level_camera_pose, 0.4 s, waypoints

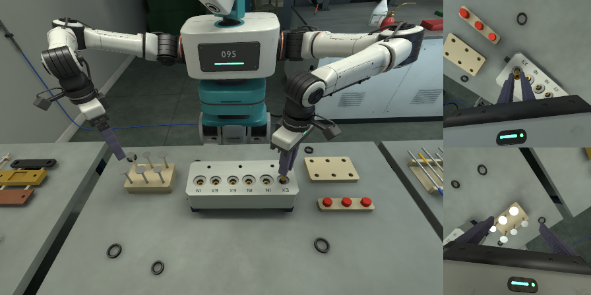R -373 438 477, 0 100 0, -64 0 77, 128. L 154 490 390, 0 100 0, -69 0 -72, 17. Base. Camera 664, -5 71 71, 100 7 0
R407609369500600500436500577128 L538622347500600500431500428017 B500500500

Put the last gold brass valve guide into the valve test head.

L539625347500600500431500428000
